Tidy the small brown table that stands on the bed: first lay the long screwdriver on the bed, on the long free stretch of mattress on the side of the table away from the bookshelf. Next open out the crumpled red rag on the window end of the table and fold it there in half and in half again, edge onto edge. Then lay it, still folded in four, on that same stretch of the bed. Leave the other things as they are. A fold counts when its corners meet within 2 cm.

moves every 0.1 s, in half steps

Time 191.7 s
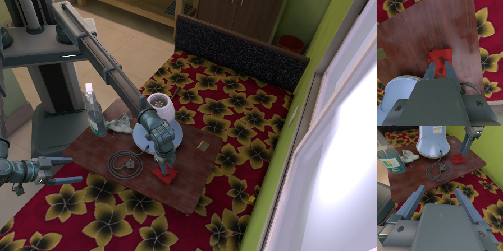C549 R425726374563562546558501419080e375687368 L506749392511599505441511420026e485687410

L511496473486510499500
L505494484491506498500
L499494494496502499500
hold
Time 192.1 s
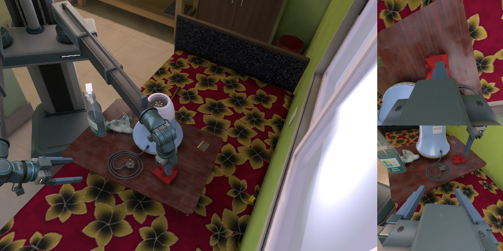C549 R425726374563562546558501419080e375687368 L507749389511599499438506422000e486687410

hold
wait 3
R499504502e498510499 L499504502e501510498
R499520502e498526499 L499520502e501526498
R497534500e500538500 L499534502e501538498
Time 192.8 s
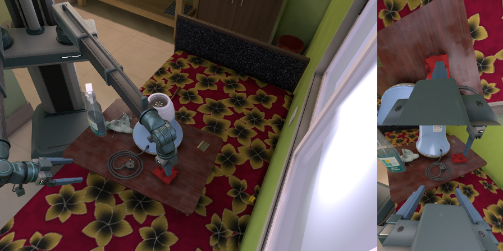C549 R425729374563562546558500419080e375689368 L507752389511599499438506422000e486689411

R497536500e500540497 L499536502e500540497
R499524502e498530499 L499524502e500530497
R499506502
hold
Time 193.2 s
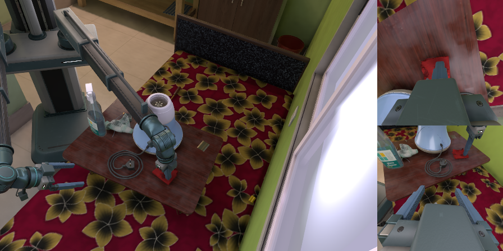C549 R425735374563562546558501419080e374695368 L507758389511599499438506422000e486695411

hold
hold
hold
R499498502 L497498500
R499504502 L497504500
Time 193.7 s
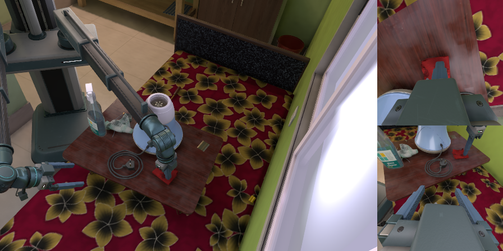C549 R425735374563562546558501419080e375695368 L507758389511599499438506422000e486695411

R499504502 L499504502
R499500502 L499500502
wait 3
L499496502
R497496500
hold
hold
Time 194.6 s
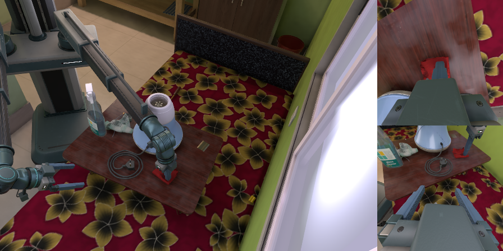C549 R425736374563562546558501419080e374697368 L507760390511599499438506422000e486697411

hold
L501496498498500499510
L504494495497500498517
L505494496498500496500
L504494498500500497526
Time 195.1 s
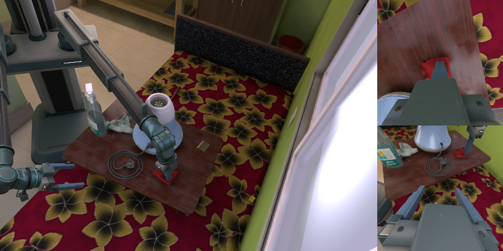C549 R425736374563562546558501419080e374697368 L508759389513599498438507422006e486697411

L502494497498500499500
L504494495497500498521
R500496500 L504494498
L504496498500500497509
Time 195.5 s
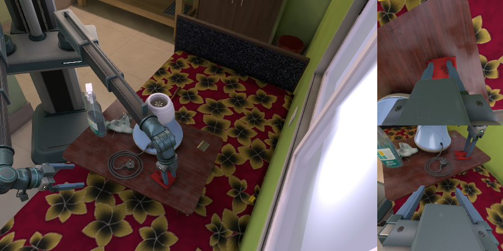C549 R425736373563562546558501419080e375697368 L509759388514599497438506422041e486697411

L504494498498500496500
L502496497498500496508
L501494498
L502496497498500499509
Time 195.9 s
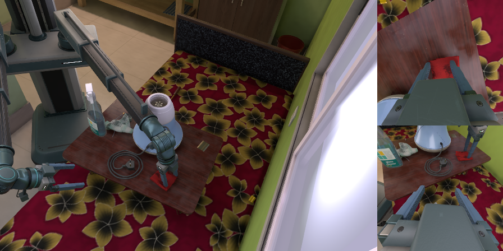C549 R425736373563562546558501419080e375697368 L510759387515599496438506422058e486697411

L502496497
R499496502 L502496497500500497500
hold
hold
hold
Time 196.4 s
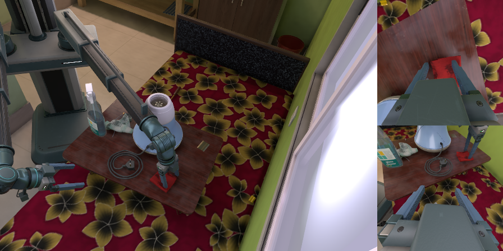C549 R425736374563562546558501419080e375697368 L511759387516599495438506422060e486697410

R499490502 L500490503
R499478502e498482499 L500478503e500482500
R499462502e498468499 L499462502e500468500
R497454500e498460499 L499454502e500460500
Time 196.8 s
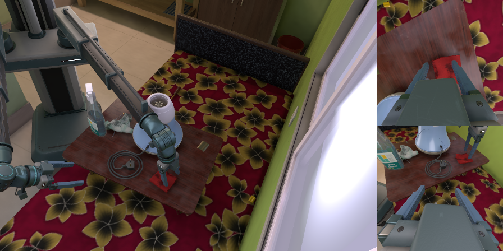C549 R425732374563562546558501419080e375693368 L511754387516599495438507422060e486693410

R497458500e498464499 L499458502e500464500
R499474502e500480500 L499474502e500480500
hold
R499496502
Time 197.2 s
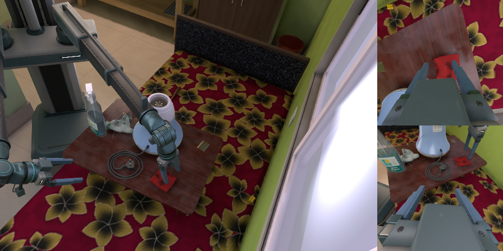C549 R425728374563562546558501419080e375688368 L511751387516599496438507422060e486688410

hold
hold
L479496502499498502460
L459496501500496503460
L450496503502494504460
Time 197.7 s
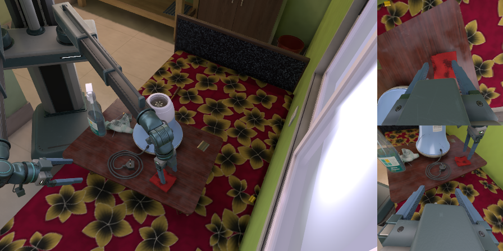C549 R425728374563562546558501419080e375688368 L507751387515599496439506421056e483688410

L453496502502494504460
L453496502502494504460
L456496502502494504473
L473496502
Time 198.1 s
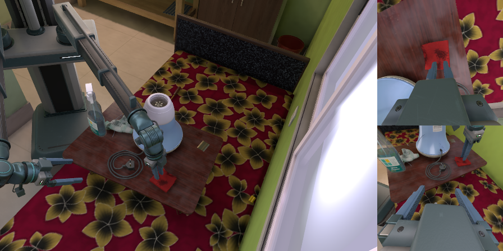C549 R425728374563562546558501419080e375688368 L497751387513599498443506418009e476688410

L490496503502498501500
hold
hold
hold
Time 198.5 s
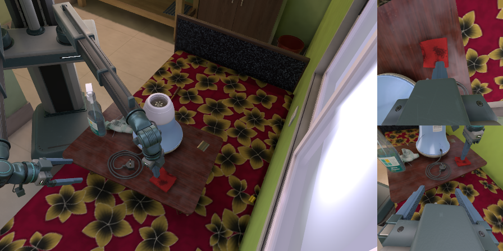C549 R425728374563562546558501419080e375688368 L496751387512599499444506418000e475688409

L492496504
L487496508
L490494507
hold
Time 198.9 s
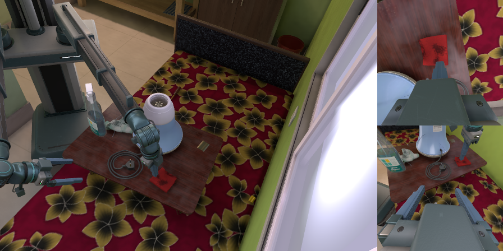C549 R425728374563562546558501419080e375688368 L494751388512599499444506418000e473688410

L499496502
hold
R499496502
R499506502e500510500 L499506502e500510500
R499520502e498526499 L499520502e500526500
R499530502e498536499 L499530502e500536500
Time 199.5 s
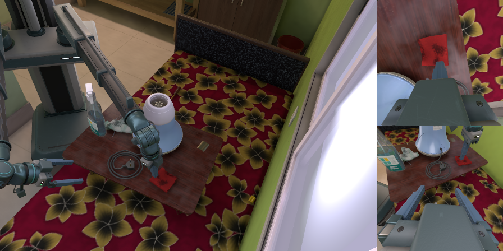C549 R425730374563562546558501419080e375691368 L494754388512599499444506418000e473691410

R499528502e498532499 L499528502e500532500
R499514502e498520499 L499514502e500520500
hold
hold
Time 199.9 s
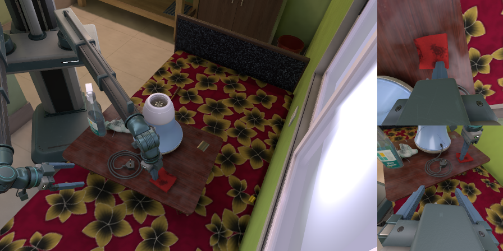C549 R425735374563562546558501419080e375695368 L494758388512599499444506418000e473695410

hold
hold
R497496500 L499496502
R497500500 L499500502
R499506502 L499506502
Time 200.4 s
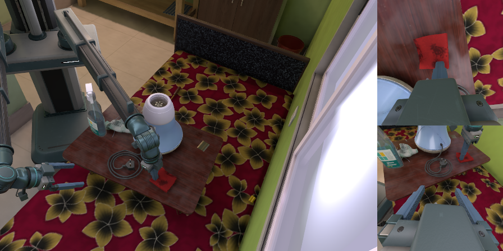C549 R425736374563562546558501419080e374696368 L494759388512599499444506418000e473696410

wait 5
R499496502 L497496500
hold
hold
R497496500 L499496502
hold
hold
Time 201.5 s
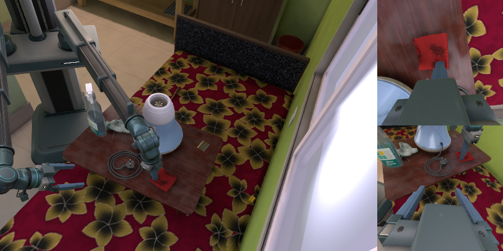C549 R425737374563562546558500419080e374697368 L494760388512599499444506418000e473697410

hold
L501496498498500499510
L504496498498500499518
L504496498498500499500
L504494498498500496527
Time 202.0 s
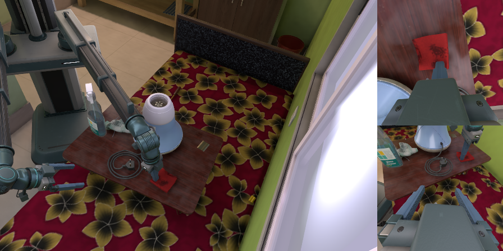C549 R425737374563562546558501419080e374697368 L495760388513599498444505418000e474697410

L504494498
L504494498498500499536
L504494498498500499500
L504494498498500496540
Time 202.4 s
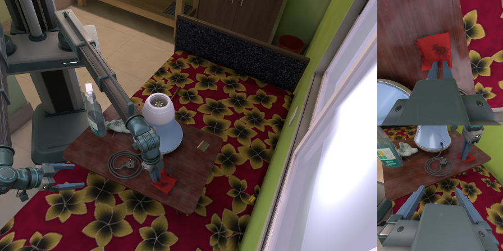C549 R425737374563562546558500419080e374697368 L496759387514599497444506417021e474697411

L502494497498500496532
L501496498498500499526
L501496498
L502496497500500497500
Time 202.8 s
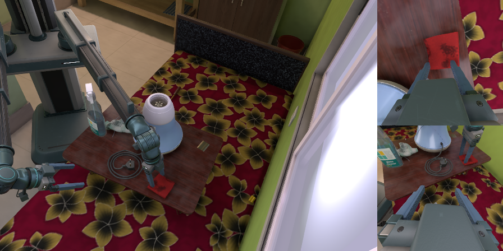C549 R425736374563562546558500419080e375697368 L496759387515599496444505417054e474697411

R500496500
hold
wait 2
R499492502 L500492500
R499478502e500482500 L500478500e500482497
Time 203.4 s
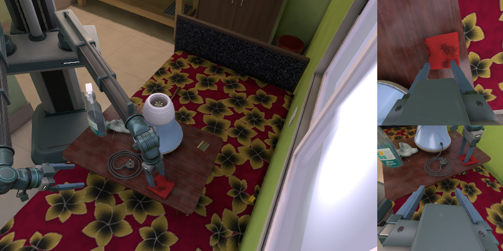C549 R425736373563562546558501419080e375697368 L497759386516599496444505417054e473697411

R499462502e500466500 L499462502e501466498
R498452503e500458500 L498452503e501458498
R499456502e500462500 L499456502e501462498
R499472502e500476500 L500472500e501476498
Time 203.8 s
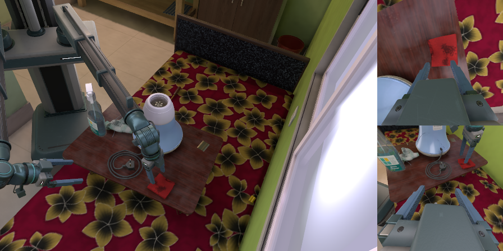C549 R425729374563562546558500419080e375689368 L497751386516599496444506417054e473689411

hold
L499496502
hold
hold
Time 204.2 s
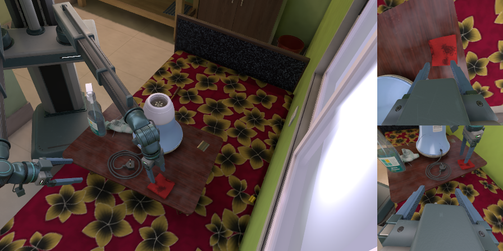C549 R425728374563562546558501419080e375688368 L497750386516599496444506417054e473688411

L500494477497502500474
L499494454494506501500
L499494444494506501500
L500492450496504499500
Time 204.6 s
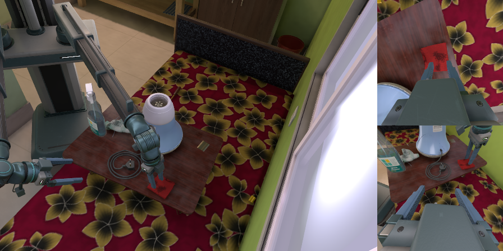C549 R425728374563562546558501419080e375688368 L497750377516598492441503419028e474688405

L500492470496502499500
L499494492
R499494502
hold
hold
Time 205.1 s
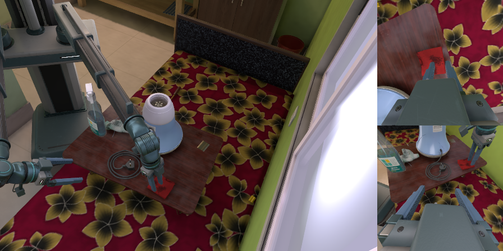C549 R425728374563562546558501419080e375688368 L497750374516598491441502419028e474688402

R497500500 L499500502
R497512500e498518499 L499512502e501518498
R499528502e500532500 L499528502e501532498
R499534502e500540500 L500534500e501540498
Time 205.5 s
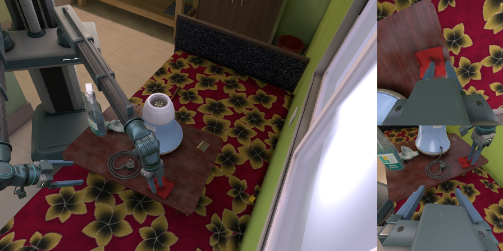C549 R425733374563562546558501419080e374692368 L497755374516598491441502419028e474692402

R499528502e500534500 L500528500e501534498
R499512502e500518500 L499512502e501518498
hold
hold
